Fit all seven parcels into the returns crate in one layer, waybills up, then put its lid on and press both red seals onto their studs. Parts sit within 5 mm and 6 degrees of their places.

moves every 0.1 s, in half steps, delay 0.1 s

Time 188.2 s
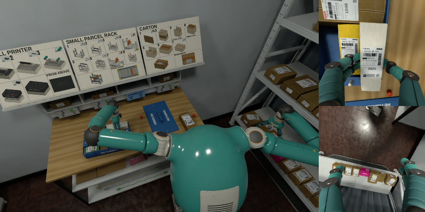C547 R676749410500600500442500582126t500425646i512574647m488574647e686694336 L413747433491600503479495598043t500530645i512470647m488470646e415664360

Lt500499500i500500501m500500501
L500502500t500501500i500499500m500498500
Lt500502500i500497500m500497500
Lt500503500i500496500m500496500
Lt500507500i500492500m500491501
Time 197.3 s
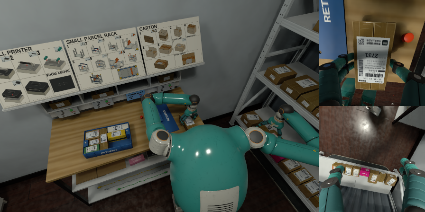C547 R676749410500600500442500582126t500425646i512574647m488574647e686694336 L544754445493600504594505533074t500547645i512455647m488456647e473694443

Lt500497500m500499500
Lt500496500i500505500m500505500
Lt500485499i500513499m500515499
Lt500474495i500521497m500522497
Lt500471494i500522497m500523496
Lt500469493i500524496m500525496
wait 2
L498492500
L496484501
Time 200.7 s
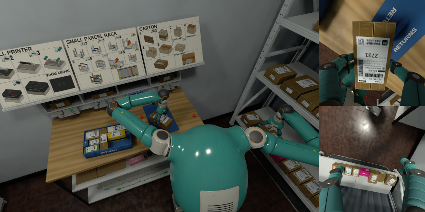C547 R676749410500600500442500582126t500425646i512574647m488574647e686694336 L492733436492600499559505581069t500543645i512457646m488457647e426678411

L449490478500478500500
L449488480500480500500
L449488480500480500500
L451488479500480500500
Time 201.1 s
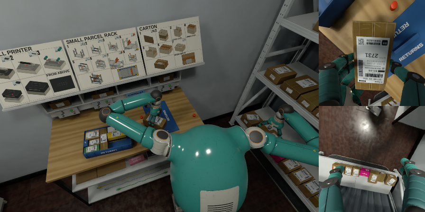C547 R676749410500600500442500582126t500425646i512574647m488574647e686694336 L481732431493600498545505589069t500543645i512457646m488457647e419674398

L449488478500478502500
L449488478500478502500
L449490478498480500500
L451492479500480500500
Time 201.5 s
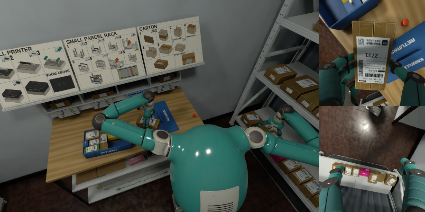C547 R676749410500600500442500582126t500425646i512574647m488574647e686694336 L470729427492600497530505595069t500543645i512457646m488457647e415670383

L451492479500482500500
L451494477500482500500
L449494478500484500500
L449496478500486502500
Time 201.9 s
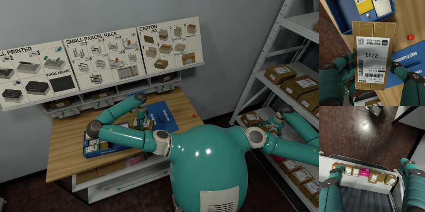C547 R676749410500600500442500582126t500425646i512574647m488574647e686694336 L460728422494600496517505598069t500543645i512457646m488457647e414666369

L451496479500486502500
L449498478500484500500e509490443
L449500476500484500500
L451500477500486500500
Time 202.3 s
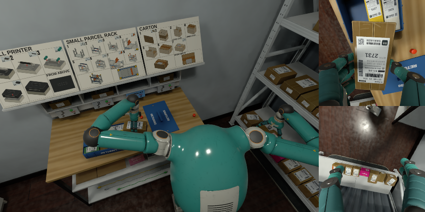C547 R676749410500600500442500582126t500425646i512574647m488574647e686694336 L449728418494600495506506600069t500543645i512457646m488457647e416662356

L452500475500486502500
L451500477500486502500
L451498477500486500500
L450500474500486500500
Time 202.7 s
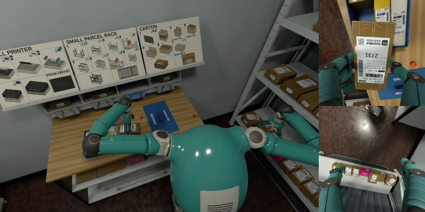C547 R676749410500600500442500582126t500425646i512574647m488574647e686694336 L438728413494600494495505600069t500543645i512457646m488457647e418660346

L451500477500486500500
L455502477500486500500e511498472
L457506478500488502500e509500475
L459512480500490502500
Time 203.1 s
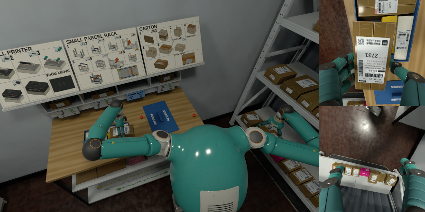C547 R676749410500600500442500582126t500425646i512574647m488574647e686694336 L428729408496600494485506599069t500543645i512457646m488457647e422658338

L468516486
L478518490500496500500
L485516493
L489514496
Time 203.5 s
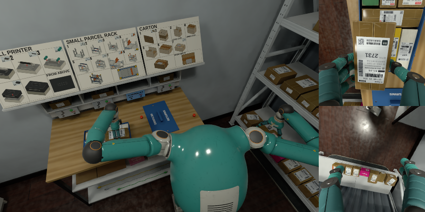C547 R676749410500600500442500582126t500425646i512574647m488574647e686694336 L420732404495600493479506598069t500543645i512457646m488457647e423658335

hold
hold
L500498500
hold
hold
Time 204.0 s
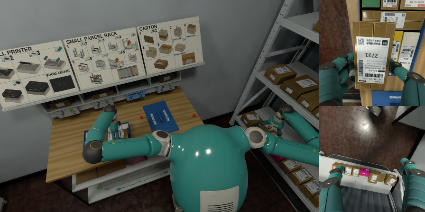C547 R676749410500600500442500582126t500425646i512574647m488574647e686694336 L419734404495600493479506598069t500543645i512457646m488457647e423657335

hold
L502500500
L504502501
L504504501
L504506501
L504508501
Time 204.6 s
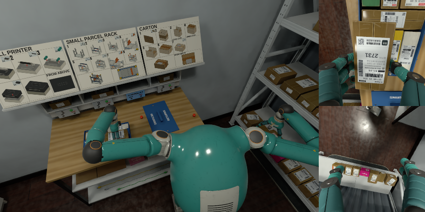C547 R676749410500600500442500582126t500425646i512574647m488574647e686694336 L419735404495600493479506598069t500543645i512457646m488457647e423657336

L502506500502498498500
L502504500
L500502500500500500500
L500502498
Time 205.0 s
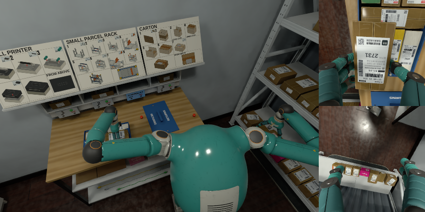C547 R676749410500600500442500582126t500425646i512574647m488574647e686694336 L420736404496600494478505597069t500543645i512457646m488457647e423657336

hold
hold
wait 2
L500500500
L500502500
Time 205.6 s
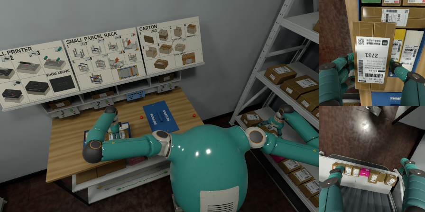C547 R676749410500600500442500582126t500425646i512574647m488574647e686694336 L420737404496600494479505598069t500543645i512457646m488457647e423657336

L500504500
L502506502
L502508502
L502508500
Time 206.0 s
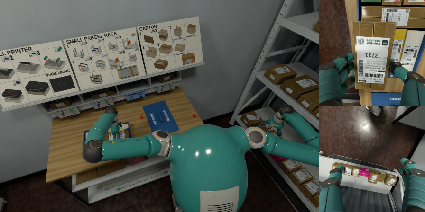C547 R676749410500600500442500582126t500425646i512574647m488574647e686694336 L420738404496600494479505598069t500543645i512457646m488457647e423657336

L500508498
L500508500
L500510500
L500510500
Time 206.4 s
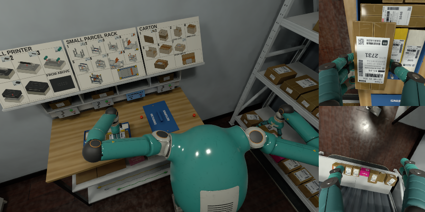C547 R676749410500600500442500582126t500425646i512574647m488574647e686694336 L420740404496600494479505598069t500543645i512457646m488457647e422657337

L500508500
L500508500
L498508500
L498508500
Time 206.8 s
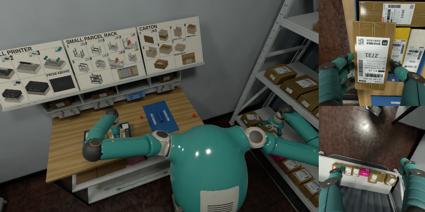C547 R676749410500600500442500582126t500425646i512574647m488574647e686694336 L420742404496600494479505598069t500543645i512457646m488457647e422657338

L500508500
L502508500
L502508500
L500508500
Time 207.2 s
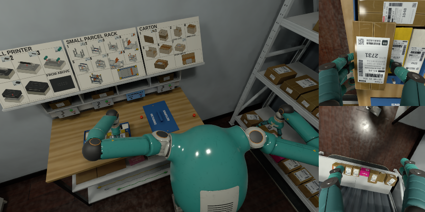C547 R676749410500600500442500582126t500425646i512574647m488574647e686694336 L420744404496600494479505598069t500543645i512457646m488457647e422658339

L500508500
L500506500
Le498508498
hold
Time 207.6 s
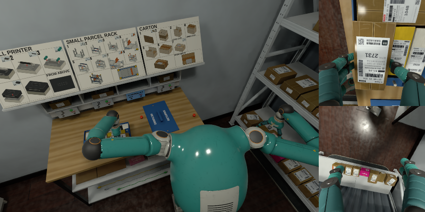C547 R676749410500600500442500582126t500425646i512574647m488574647e686694336 L420746404496600494479505598069t500543645i512457646m488457647e421658339

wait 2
L500500500
hold
L500500500t500484498i500512499m500513499
Lt500499500i500500501m500500501
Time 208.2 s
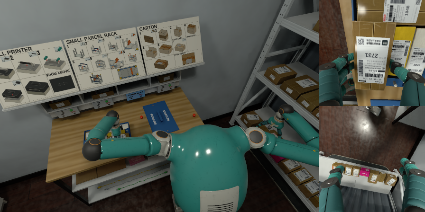C547 R676749410500600500442500582126t500425646i512574647m488574647e686694336 L420746404496600494479505598069t500543645i512457646m488457647e421659339

Lt500501500i500499500m500499500
Lt500502500i500497500m500497500
Lt500503500i500497500m500497500
Lt500508500i500493500m500493500
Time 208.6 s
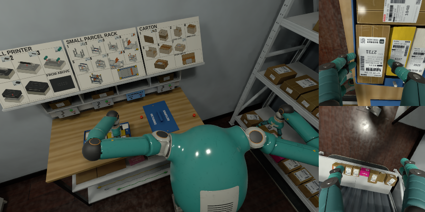C547 R676749410500600500442500582126t500425646i512574647m488574647e686694336 L420747404496600494479505598074t500546645i512455647m488455647e421659339

Lt500507500
hold
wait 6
L500498500
L500492500
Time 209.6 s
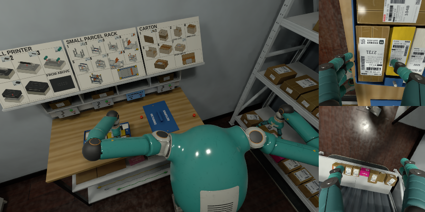C547 R676749410500600500442500582126t500425646i512574647m488574647e686694336 L420746404496600494479505598087t500553645i512448647m488448647e421659339

L500484500
L500478500
L502472502500502500500
L505468505500504500500
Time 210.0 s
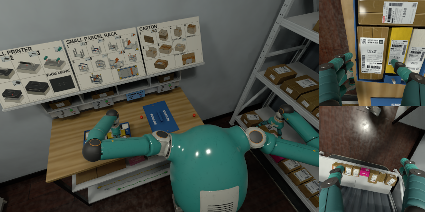C547 R676749410500600500442500582126t500425646i512574647m488574647e686694336 L420743404496600494479505598087t500553645i512448647m488448647e422658338

L505466505500506500500
L507466507500510500500
L508466512500514500500
L510468514500518500500
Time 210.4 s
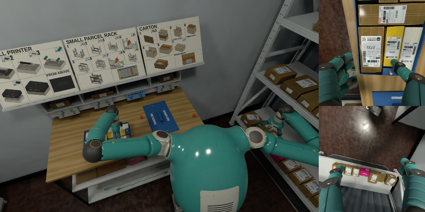C547 R676749410500600500442500582126t500425646i512574647m488574647e686694336 L421736405495600494483505598087t500553645i512448647m488448647e422658337

L510470514500516498500
L508472510500514500500
L507478507500512500500
L505486507498508500500
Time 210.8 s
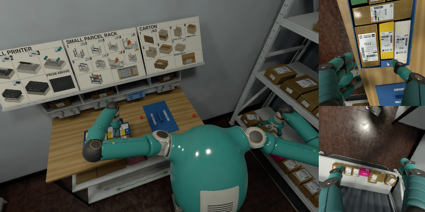C547 R676749410500600500442500582126t500425646i512574647m488574647e686694336 L423730408495600495495505600087t500553645i512448647m488448647e422658337

L503492507500504500500
L502496502500502500500
hold
L500500500
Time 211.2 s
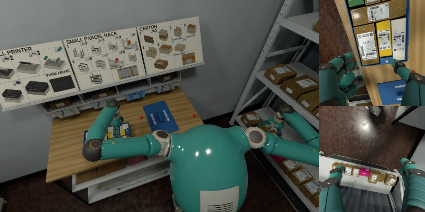C547 R676749410500600500442500582126t500425646i512574647m488574647e686694336 L424727409495600495499505600087t500553645i512448647m488448647e422658338

hold
L503502505500502500500t500488500i500508500m500508500
L512504510500506500500t500484500i500511500m500511500e492510511
L523506520500512500500t500487500i500511500m500511500
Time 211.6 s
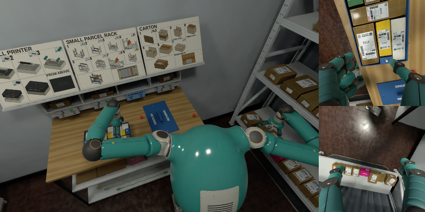C547 R676749410500600500442500582126t500425646i512574647m488574647e686694336 L424728410495600495500505600078t500547645i512452647m488452647e421658338

L529506528500518498500t500495500i500512500m500511500
L542508538500524498500t500498500i500512500m500512500
L553512544500530498500t500491500i500512500m500512500
L560514550498532498500t500496499i500502499m500502499
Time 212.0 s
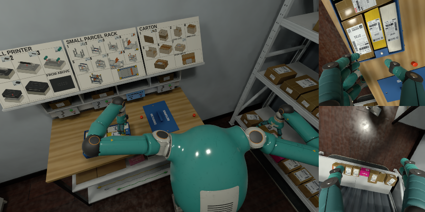C547 R676749410500600500442500582126t500425646i512574647m488574647e686694336 L432729416495600496515505599055t500538645i512466647m488466647e418661345

L560512550500532498500t500486497i500508498m500508498
L558512549500532498500t500495500i500504500m500504500
L560510552500534498500
L559510554500534498500t500495500i500505500m500505500
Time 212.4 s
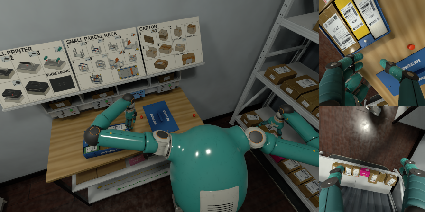C547 R676749410500600500442500582126t500425646i512574647m488574647e686694336 L445732427495600496539505592037t500527644i512473646m488473646e415665360

L560510552500532498500t500483495i500513496m500513496
L560510550500532498500t500501501i500499500m500499500
L560510548500532498500t500506502i500496501m500496501e508520579
L560510548500532498500
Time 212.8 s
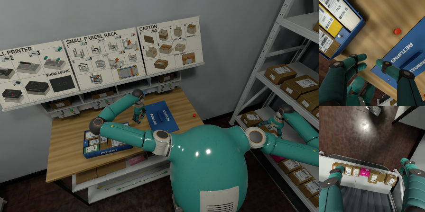C547 R676749410500600500442500582126t500425646i512574647m488574647e686694336 L458734438496600498560505580025t500521644i512478645m488478645e414671378

L561510546500532498500
L561514546500534498500
L558512549500532498500
L556516551500532498500
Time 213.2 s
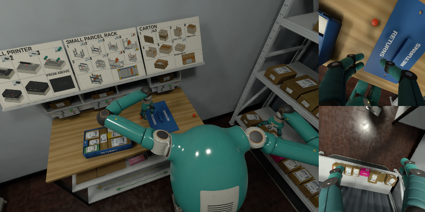C547 R676749410500600500442500582126t500425646i512574647m488574647e686694336 L471737448496600498578504563036t500527646i512474646m488474646e418675395

L556520549500530498500
L555528545500528498500
L551536542500526498500
L544542537500522498500
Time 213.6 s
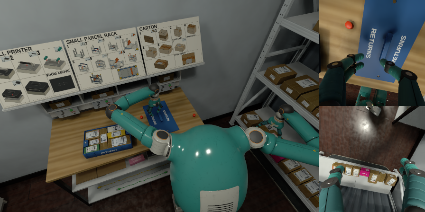C547 R676749410500600500442500582126t500425646i512574647m488574647e686694336 L483742458497600498590503544036t500527646i512474646m488474646e425681410

L537540531502518500500e531520540
L528534524502514500500
L521524518502510500500
L512514510500506500500
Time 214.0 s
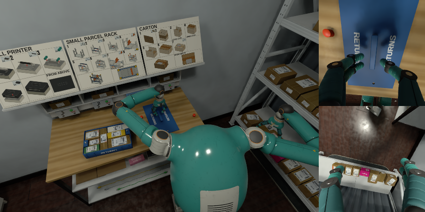C547 R676749410500600500442500582126t500425646i512574647m488574647e686694336 L490749464497600499594503533036t500527646i512474646m488474646e432686419

L503506505
L500502502
hold
hold
L500504500
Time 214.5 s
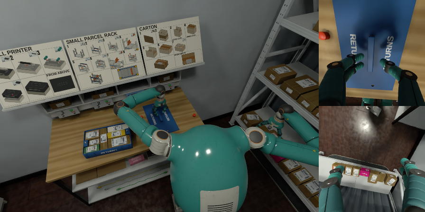C547 R676749410500600500442500582126t500425646i512574647m488574647e686694336 L491751465497600499595503531036t500527646i512474646m488474646e433687421

L498506500
L498510500
L498514498500500498500
L498520498
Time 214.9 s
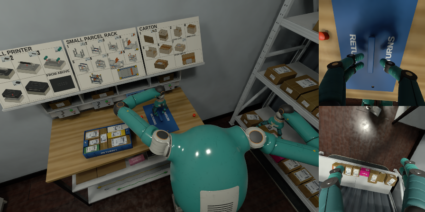C547 R676749410500600500442500582126t500425646i512574647m488574647e686694336 L491752465497600499595503531036t500527646i512474646m488474646e433688421

L498522500
L498524500
L496524499
L496520499
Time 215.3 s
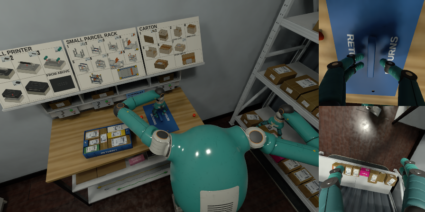C547 R676749410500600500442500582126t500425646i512574647m488574647e686694336 L491757465498600499595502531036t500527646i512474646m488474646e433690420

L498514500
L498510500
L498508500
hold
